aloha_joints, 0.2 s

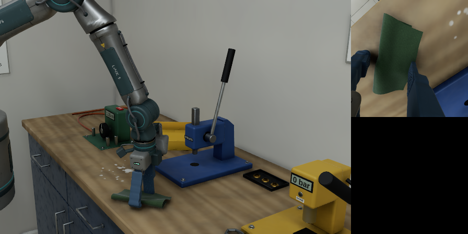R joints 39 58 98 18 24 -2, 492 -329 895, 10 8 -99, 79 60 13, 83. Torso joints 358. Camera -44 -1303 1439, 52 81 -27, 84 -54 0
[0.675, 1.008, 1.705, 0.319, 0.417, -0.039, 0.92, 0.358]

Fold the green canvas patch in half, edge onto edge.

[0.677, 1.018, 1.703, 0.316, 0.408, -0.040, 0.88, 0.358]
